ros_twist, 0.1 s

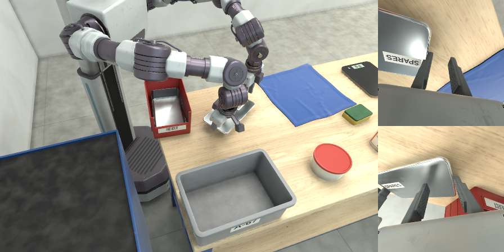R 585 -116 50, -23 29 -93, -27 -94 -22, 57. L 625 97 36, 0 1 -100, 21 98 1, 35. Camera 794 -774 804, -30 59 -75, 89 46 0

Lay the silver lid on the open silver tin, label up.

right_twist: {linear: {x: -0.031, y: -0.010, z: 0.204}, angular: {x: -0.01, y: 0.02, z: 0.16}}
right_gripper: {position: 0.056}
left_twist: {linear: {x: -0.051, y: -0.021, z: 0.207}, angular: {x: 0.01, y: 0.00, z: 0.14}}
left_gripper: {position: 0.036}
